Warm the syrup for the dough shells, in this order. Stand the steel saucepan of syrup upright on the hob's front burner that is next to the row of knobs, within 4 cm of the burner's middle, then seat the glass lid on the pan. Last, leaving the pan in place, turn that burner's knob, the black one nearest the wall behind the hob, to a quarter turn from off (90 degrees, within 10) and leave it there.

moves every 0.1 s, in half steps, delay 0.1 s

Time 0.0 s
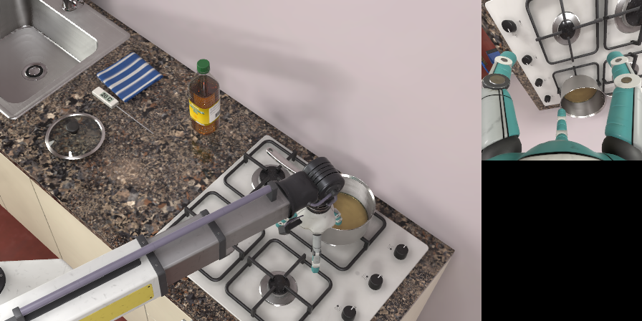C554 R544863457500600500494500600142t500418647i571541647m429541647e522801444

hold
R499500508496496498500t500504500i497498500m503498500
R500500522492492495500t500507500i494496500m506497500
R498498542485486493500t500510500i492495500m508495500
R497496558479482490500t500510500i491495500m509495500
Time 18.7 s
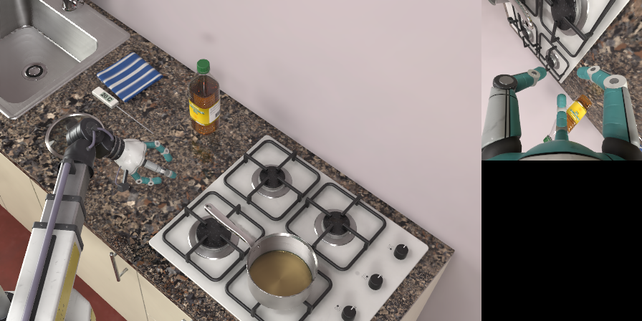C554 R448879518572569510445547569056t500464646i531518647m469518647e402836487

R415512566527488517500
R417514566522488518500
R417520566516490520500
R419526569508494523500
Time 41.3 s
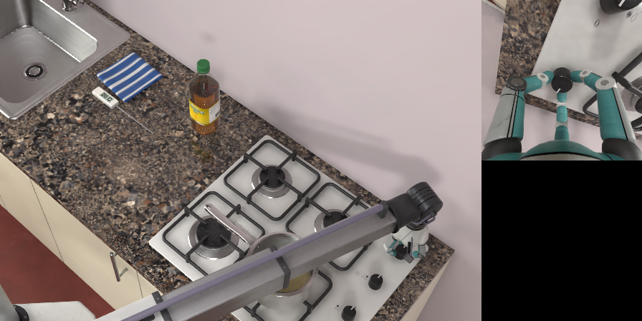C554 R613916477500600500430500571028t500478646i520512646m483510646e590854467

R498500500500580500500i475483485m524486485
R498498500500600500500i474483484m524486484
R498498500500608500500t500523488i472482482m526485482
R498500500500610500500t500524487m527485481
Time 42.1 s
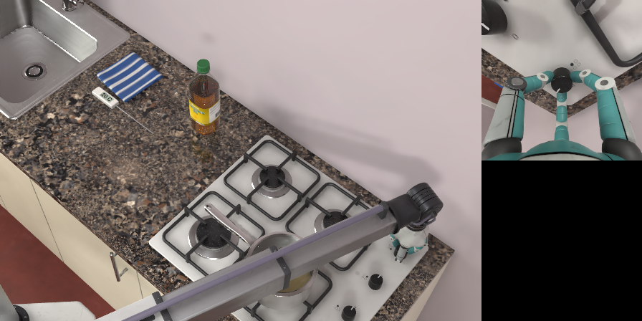C554 R613916477500600500557500582027t500478646i519512646m483510646e590854466

R498500504500528500500
hold
R498498504502500500500
hold
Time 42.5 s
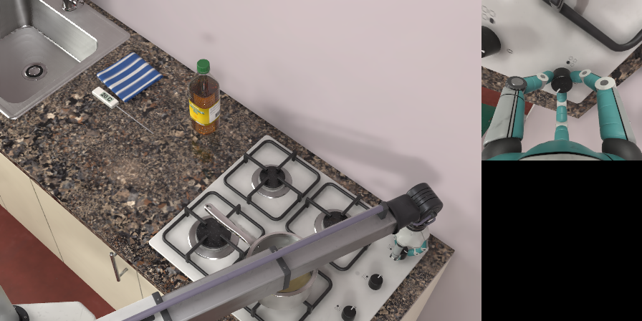C554 R613916477500600500567500574027t500478646i519512646m483510646e590854466

R500500500500500500500
hold
hold
hold
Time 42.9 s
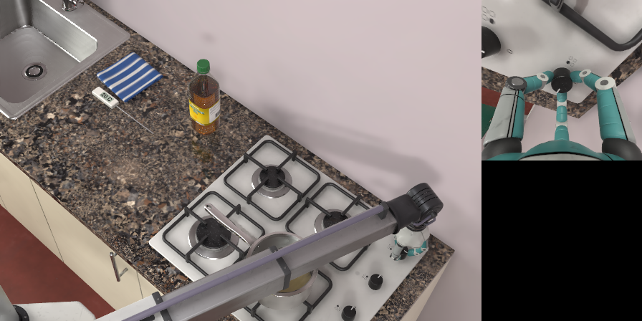C554 R613916477500600500568500574027t500478646i520512646m483510646e590854466

R500500500500500500500
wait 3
Rt500520490i476483485m524487485
Rt500509497i490492495m511494495
Rt500499500i500500501m500500501
Ri501500500m499500500
hold
Rt500500499i500500499m500500499
Rt500498499i501501499m499501499
Rt500494500i505503500m494504500
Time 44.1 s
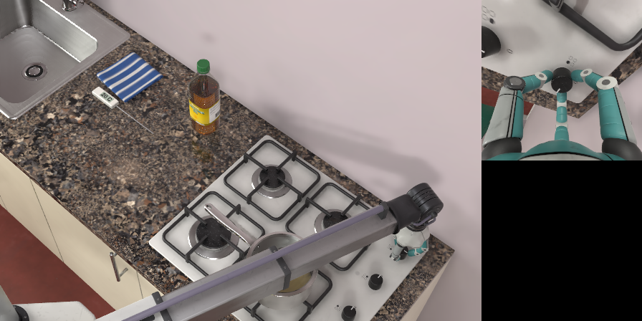C554 R613916477500600500567500574033t500475646i522513646m481511646e590854466

Rt500492500i507504500m490505500
Rt500495500i505502500m493504500
Rt500499500i502500500
hold
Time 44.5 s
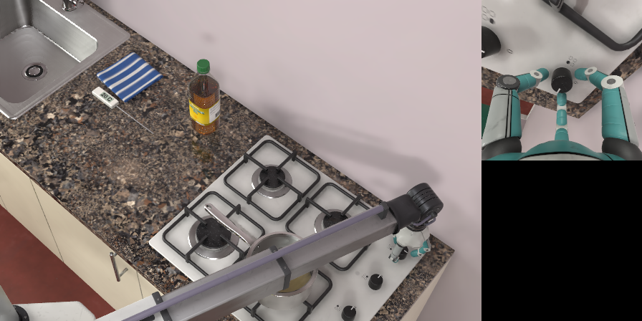C554 R613916477500600500567500574047t500469646i528516646m473516646e590854466

hold
Ri499500500
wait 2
R500498500
R500488500e500488500
R500474500e500474500
R500458500e500462500
